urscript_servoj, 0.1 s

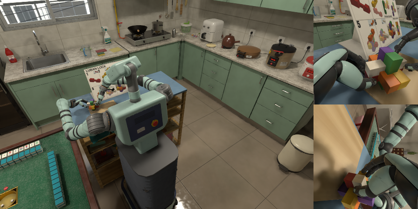R joints 88 23 -67 65 143 -73 -94, 525 124 72, 31 52 -80, -86 52 0, 33, tips 13 16 105, 18 61 105, 3 62 105. L joints 46 34 -2 73 119 -101 31, 569 191 44, -39 -65 -66, -86 51 0, 17, tips 14 -23 104, 19 -52 105, 4 -53 105. Torso joints 207. Base. Camera -668 349 927, 65 -44 -62, -57 -82 -1
servoj([1.5408, 0.4046, -1.1650, 1.1405, 2.4961, -1.2692, -1.6452]) # right
rq_move(152) # right
set_thumb([0.013, 0.016, 0.105]) # right
set_index([0.018, 0.061, 0.105]) # right
set_middle([0.003, 0.062, 0.105]) # right
servoj([0.8084, 0.5988, -0.0436, 1.2793, 2.0721, -1.7594, 0.5343]) # left
rq_move(201) # left
set_thumb([0.014, -0.023, 0.104]) # left
set_index([0.019, -0.052, 0.105]) # left
set_middle([0.004, -0.053, 0.105]) # left
set_torso([0.207])
set_base([0.000, 0.000, 0.0000])

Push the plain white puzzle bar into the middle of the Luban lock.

servoj([1.5496, 0.4654, -1.1547, 1.2281, 2.5003, -1.2697, -1.5974]) # right
rq_move(155) # right
set_thumb([0.013, 0.017, 0.105]) # right
servoj([0.8104, 0.6003, -0.0467, 1.2818, 2.0662, -1.7590, 0.5357]) # left
rq_move(195) # left
set_index([0.019, -0.054, 0.105]) # left
set_middle([0.004, -0.054, 0.105]) # left
